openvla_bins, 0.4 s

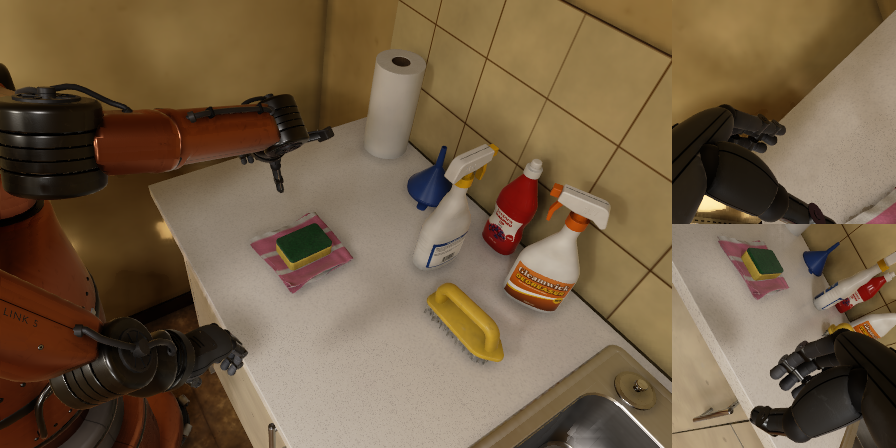R -169 193 659, -8 68 73, 65 -52 55, 27, tips 13 19 105, 18 59 105, 3 59 105, -11 59 102. L -127 -97 913, 1 62 78, 55 65 -52, 81, tips 12 9 104, 18 -87 105, 3 -87 105, -10 -88 102. Camera 768, 8 -68 -73

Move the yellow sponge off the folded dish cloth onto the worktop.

128 128 128 128 128 128 86 128 128 128 128 128 128 128 128 128 128 128 128 166 179 137 128 128 128 255 128 128 128 128 128 128 128 128 128 128 128 128
